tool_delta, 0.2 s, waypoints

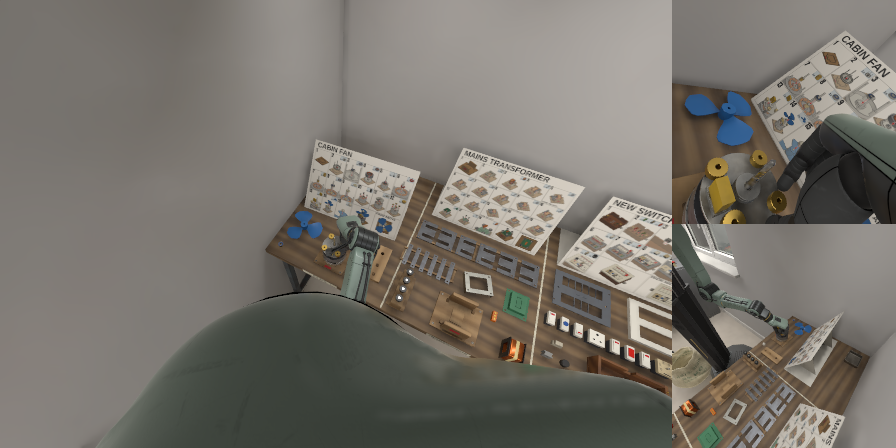R 32 895 501, -1 100 5, -19 -5 98, 15, tips 16 31 148, 21 79 150, 8 53 85, -14 48 78. Base. Head -17 57. Camera 1001, 0 84 54, 100 0 0

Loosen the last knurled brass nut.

R501501500499499525498t503502500i500500500m500500502r500500500 B500500500
